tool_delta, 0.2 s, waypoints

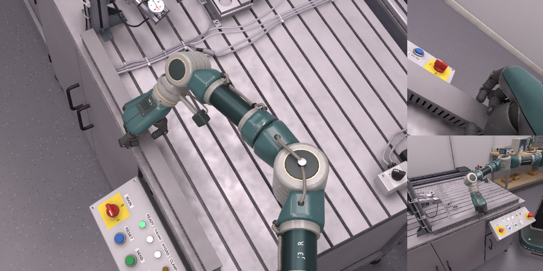R -47 1337 650, 0 100 -6, -90 -3 -44, 19, tips 17 23 107, 17 68 107, 6 45 64, -10 42 58, -22 41 52. Camera 1366, 6 89 45, 100 -6 0

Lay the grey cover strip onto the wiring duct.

R499500502500500500502t500499500i500501500m500500500r500499500l500500500
